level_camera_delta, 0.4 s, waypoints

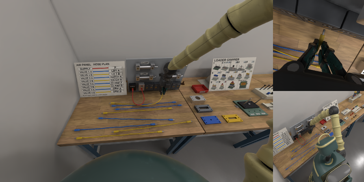R 217 526 559, -1 99 11, 100 0 8, 12. Head 6 43. Camera 610, 0 68 73, 100 0 0

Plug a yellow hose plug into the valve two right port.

R501499505500500500488 E499500
